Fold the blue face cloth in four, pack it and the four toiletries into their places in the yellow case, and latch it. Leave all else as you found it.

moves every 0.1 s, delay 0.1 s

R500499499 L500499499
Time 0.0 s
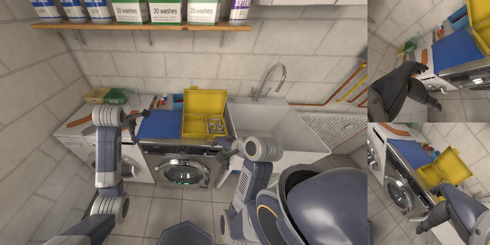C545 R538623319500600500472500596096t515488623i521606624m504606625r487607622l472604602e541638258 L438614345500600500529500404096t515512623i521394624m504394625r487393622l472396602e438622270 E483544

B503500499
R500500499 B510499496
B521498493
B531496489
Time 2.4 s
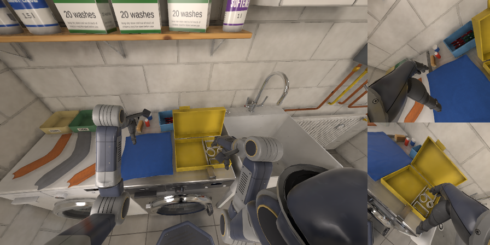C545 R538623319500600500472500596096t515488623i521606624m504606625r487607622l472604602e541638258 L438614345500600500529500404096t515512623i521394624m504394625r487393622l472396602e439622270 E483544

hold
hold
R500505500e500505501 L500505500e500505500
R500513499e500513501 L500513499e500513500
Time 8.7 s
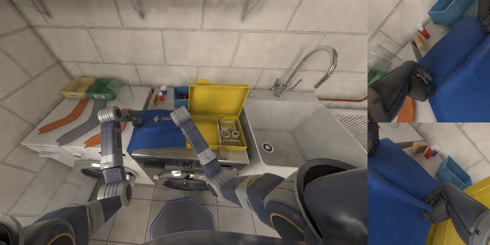C553 R488646357499600500491500600018t515528624i521561626m504562625r488560622l472563609e533629274 L432646358500600500485500401018t515472624i521438626m504440625r488439622l472436609e437628264 E491552

Rt500505500i500493500m500495500r500494500l500495500 Lt500496500i500507499m500505500r500505500l500506500
Rt500505500i500493499m500495500r500494500l500494500 Lt500495500i500507499m500505500r500505500l500506500
Rt500505500i500493499m500495500r500494500l500494500 Lt499495500i500507500m500505500r500505500l501506500
Rt500506500i500493499m500495500r500494500l500494500 Lt499495500m500505500r500505500l501506500
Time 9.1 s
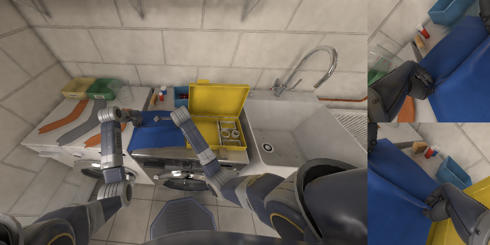C553 R488646357499600500491500600006t515533625i521553626m504556625r488554622l472556610e533629274 L432646358500600500485500401007t516467625i521445626m504446626r488445622l472444610e437628264 E491552

Rt500506500m500495500r500494500l500494500 Lt499494500i500506499m500506500r500506500l500506500
Rt500508499m500495500 Lt499493499i500506498m500507499r500505500
R502496499t500503499i499497499m500494500 L500495500t499492499
R502486499t500507498i499496499m500498499 L501484500t500495499i500503499m500502499
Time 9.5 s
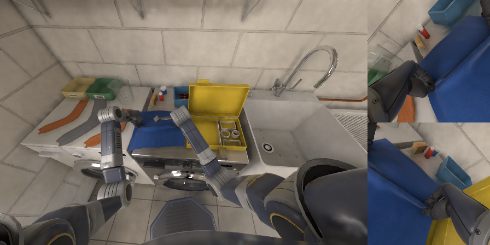C553 R488646357499600500491500600003t515534626i522551626m504552626r487547622l472549610e533629274 L432646358500600500485500401000t515465625i522449626m504451627r487452622l472450610e437628264 E491552

R502477499t501520494i498489496m500496497 L501475499t501483495i499509497m500505497
R501473499t503532488i498484493m500493495 L501472499t503471488i498516493m501509495
R500479499t504538482i497479490m501490494 L500479499t504464482i497521490m501511493
R500490499 L500490499
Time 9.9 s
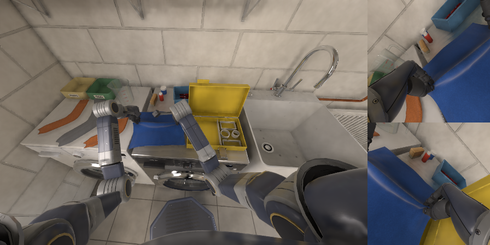C553 R488637357500600500491500600001t515536625i521551626m503552626r488547622l472549610e531627277 L432636358500600500485500401000t514463625i519449626m504451626r488453622l472451610e436626268 E491552

Lm500511494
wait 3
R500499499
R501498499 L501498499
hold
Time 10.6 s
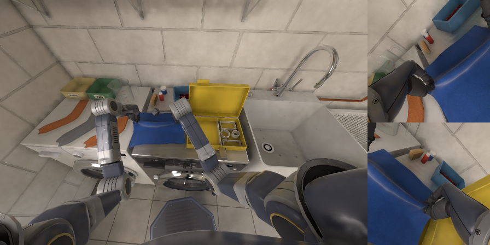C553 R488636357500600500491500600000t516536625i522551626m506552626r488547622l472549610e530627278 L432635358500600500485500401000t516462625i521449626m508450627r488453622l472451610e436626269 E491552

R501499499
hold
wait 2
R498486502501501500500 L498486504500501500500
R496472507 L496473510500502500500
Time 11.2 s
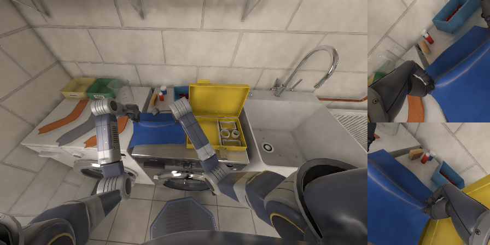C553 R488635356500600500491500600000t516536625i522551626m506552626r488547622l472549610e531627278 L432635358500600500485500401000t516462625i521449626m508450627r488453622l472451610e436625269 E491552

R495463515500502500500 L495464517500502500500
R496460523 L496461524500502500500
R499463531500501500500 L498463532
R502470536500501500500 L501469537
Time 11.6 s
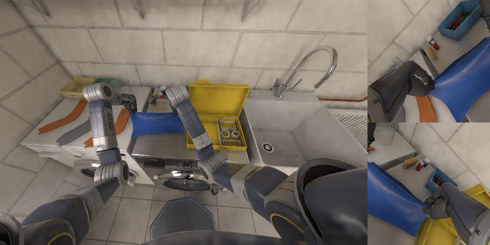C553 R486619365500600500494500600000t516536625i522551626m506552626r488547622l472549610e523616292 L430619368500600500482500402000t516462625i521449626m508450627r488453622l472451610e432613285 E491552

R503475539 L503474540
R503478536501500500500 L503478537501500500500
R502492515506500500500 L502491517505500500500
R500507490510500500500 L501505493510500499500
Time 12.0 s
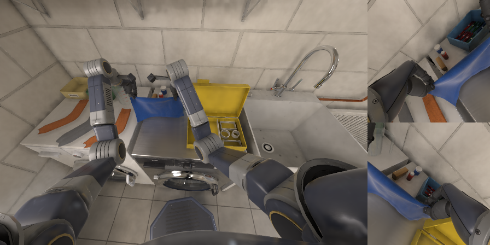C553 R487610379500600500494500600000t516536625i522551626m506552626r488547622l472549610e521606300 L430610382500600499482499402000t516462625i521449626m508450627r488453622l472451610e432601294 E491552

R498517470512500499500 L499517472512500499500
R498520462513500499500 L498521462513500499500t503466483
R498523460513500499500 L498524460513500499500
R498525461514500499500 L497525461514500499500
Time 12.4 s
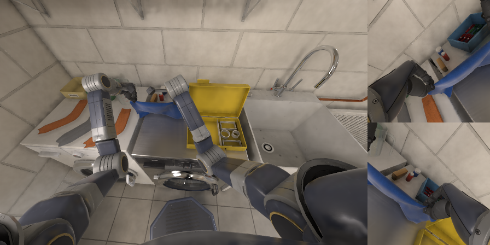C553 R487615371501599516494484598000t516536625i522551626m506553626r488547622l472549610e525619289 L430615375501599516482516403000t516462625i521449626m508450627r488453622l472451610e433616282 E491552

R498526463514500499500 L498525462514500499500
R498525463512500500500 L498525462513500500500
R499524466510500500500 L498524466510500500500
R499524470508500499500 L499524470507500499500
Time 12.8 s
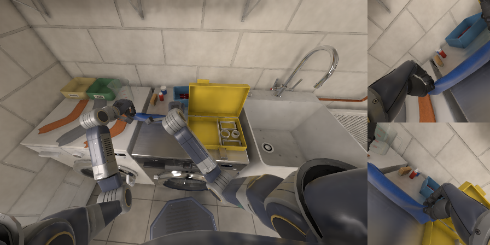C553 R485626356502593536494464593000t516537625i522551626m506553626r488547622l472549610e535631269 L429626359502593536482536408000t516462625i521449626m508450627r488453622l472451610e438631256 E491552

R499525472507500499500 L499524473506500499500
R498525474506500500500 L499525474506500500500
R499521477505500500500 L499522477506500500500
R500517481504500500500 L500517481505500500500
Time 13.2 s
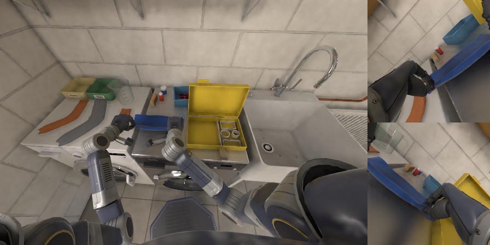C553 R484637344503589546494454588000t516537625i522551626m506553626r488547622l472549610e544635255 L428636348503589546482546413000t516462625i521449626m508450627r488453622l472451610e443635236 E491552

R500510489503500500500 L500509489
L500503497
hold
hold
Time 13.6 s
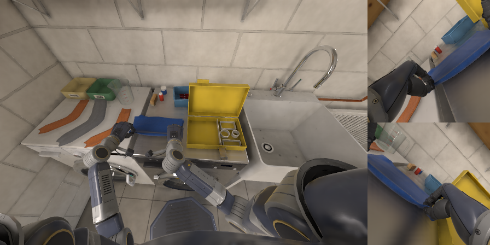C552 R484642340503586550493450586000t516537625i522551626m506553626r488547622l472549610e548635250 L427641343503587550482550415000t516462625i521449626m508450627r488453622l472451610e445635228 E491552

hold
hold
Rt503530486i497483492m499493495r499504500l499503501 Lt502470486i498517492m497510494r500498500l500498500
Rt501507496i499503499m498509499r498518502l497514503 Lt500488494i499502498m497499497r500493500l499491501
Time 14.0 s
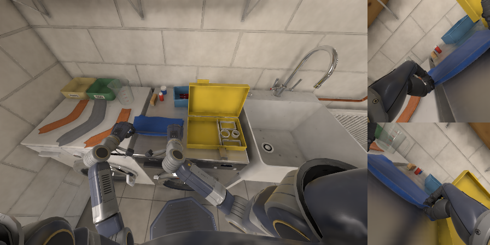C553 R484641340503586550494450586000t516537625i522551626m506553626r488547622l472549610e548635250 L427641343503587550482549415000t516462625i521449626m508450627r488453622l472451610e445635228 E491552

Rt499479500i500526501m499522500r499535502l498530502 Lt499509499i500486500m499484499r499481502l499480501
Rt500470500i500531499m500526500r500530500l501529500 Lt499517500i500481500m499476502r500480500l500478500
Rt500467500i499529499m500520500r501517498l502521498 Lt499520501i500481499m499479500r501486499l501485499
Rt500483499m500514499r502508498l503512497 Lt500512500i500489499m499490499r501493498l501492499
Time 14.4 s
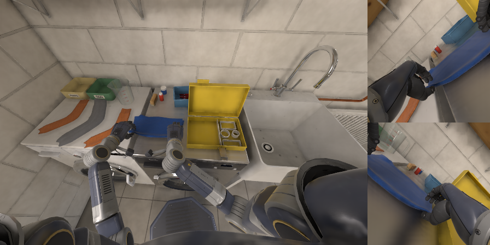C553 R484641340503586550494450586044t515517625i522577626m504576626r486579623l470579612e548635250 L427641343503587550482549415024t515472624i521434626m505432627r487434623l471430610e445635228 E491552

Rt500495499i500505499r501506499l502508498 Lt500504500i500497499m500499498r500495500l501497499
Rt500501500
Lm500501500
Lr500499500
R500496495l499501500 L500496495
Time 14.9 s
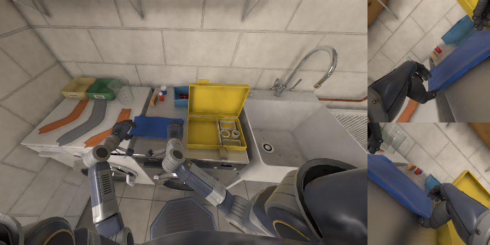C553 R484641340503586550494450586063t515508624i521586625m504586625r487586622l473589609e548635250 L427641343503587550482549415037t515479624i521428625m504428625r488428622l472425609e445635228 E491552

R500489487 L500489487
R500481485497500501500 L500481485498500499500
R500476490493500503500 L500475490493500497500
R497478496491497503500 L499476499490503497500
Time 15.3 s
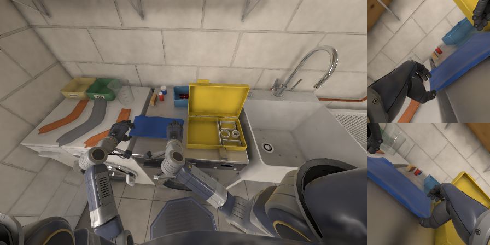C553 R484637336503587549494451587063t515508624i521586625m504586625r487586622l472590609e547635250 L427637339503587549483548414037t515479624i521428625m504428625r488427622l472425609e446635227 E491552

R494487502491491501500 L499482507491509500500
R493494505493487498500 L499487511493513502500
R492497506496484497500 L500490514495516504500
R491499506497483497500 L500491515496517504500
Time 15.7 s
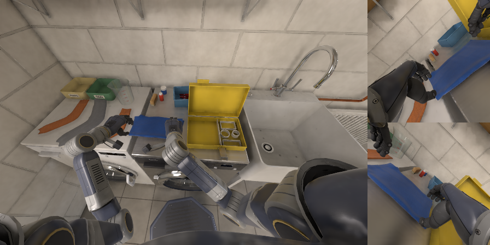C553 R482631335497593537484463591063t515508624i521586625m504586625r487586622l472590609e544635255 L427629341509593536473537411036t515479624i521428625m504428625r488427622l472425609e440635243 E491552

R491501507496483497500 L500492516496517504500
R490502507496483496500 L500492517495517505500
R489502507497483496500 L501492518495517505500
R490502508496483497500 L501492517496516504500
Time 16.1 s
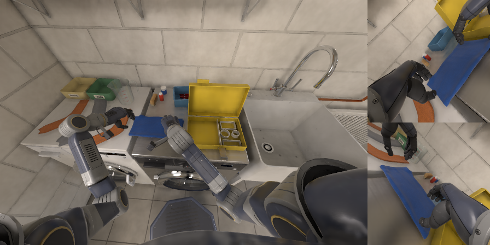C553 R477632339493595530459469586063t515508624i521586625m504586625r487586622l472590609e542634259 L427626348511596527449528419036t515479624i521428625m504428625r488427622l472425609e433630260 E491552

R491502508496483497500 L500493517496516504500
R490502507497483496500 L500493517496517504500
R490502507497483496500 L500493517496517504500
R490501507496483497500 L500492517496516505500
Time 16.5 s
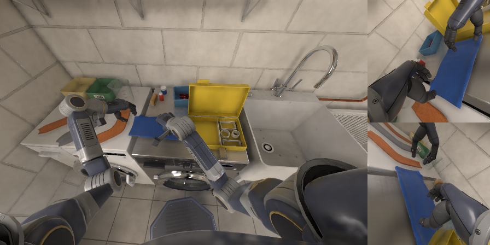C553 R472633342492597523436477574063t515508624i521586625m504586625r487586622l472590609e539632266 L427623355510598518428519433036t515479624i521428625m504428625r488427622l472425609e426621274 E491552

R490501507496483497500 L501492517496516505500
R491501507496484497500 L501492517496517504500
R491501506496484497500 L501492518496517504500
R492502506496483496500 L501492517496516504500
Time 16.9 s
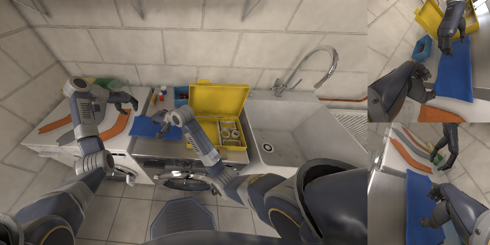C553 R467634345492599515419485556063t515508624i521586625m504586625r487586622l472590609e536629276 L427621363507599509412510453036t515479624i521428625m504428625r488427622l472425609e420608286 E491552

R492502506496483496500 L501493516497515504500
R492502506496483497500 L501494513497513504500
R493502505497483497500 L501495510497511503500
R494502504497484497500 L502496506499508502500
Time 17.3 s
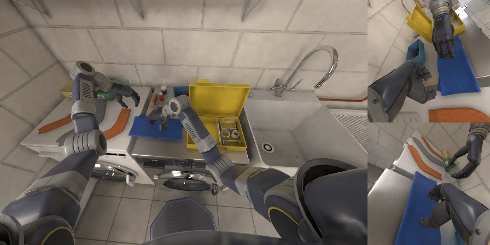C553 R463635348496600506405494531063t515508624i521586625m504586625r487586622l472590609e533622288 L427618370502600501403502476036t515479624i521428625m504428625r488427622l472425609e418587298 E491552

R495502503497485497500 L501498502500503501500
R494503504497487497500 L501499499
R492504505498490498500
R491508505499494499500
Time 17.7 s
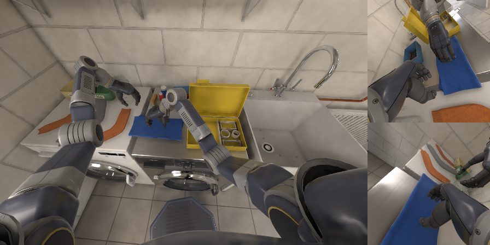C553 R461637350499600501401499512063t515508624i521586625m504586625r487586622l472590609e530617294 L427617372501600500402501481036t515479624i521428625m504428625r488427622l472425609e418584299 E491552

R492514505
R494518504
R498518501500500500500
R501514499
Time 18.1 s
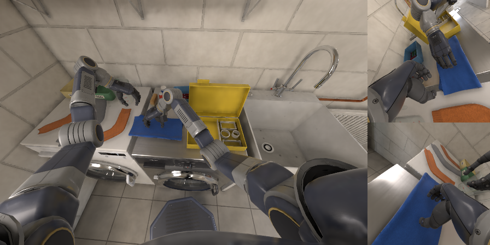C553 R457642352500600500400500506063t515508624i521586625m504586625r487586622l472590609e528614296 L427617372501600500402501481036t515479624i521428625m504428625r488427622l472425609e419584299 E491552

R501506499
hold
hold
Ri500500501
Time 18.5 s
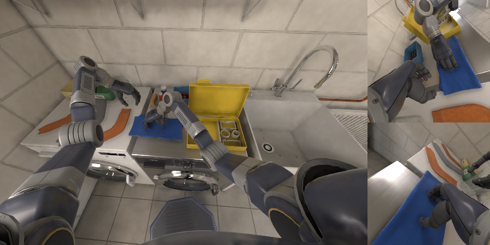C553 R457646352500600500400500506063t515508624i521586625m504586625r487586622l472590609e528615295 L427617372501600500402501481036t515479624i521428625m504428625r488427622l472425609e419584299 E491552

Rt500506500i500494500m500495500r500495500l501496500
Rl501496500
Ri500495500r500495500l500497500
Rt500505500i500495500m500495500r500495500l499501499
Ri500495500r500495500l499503498
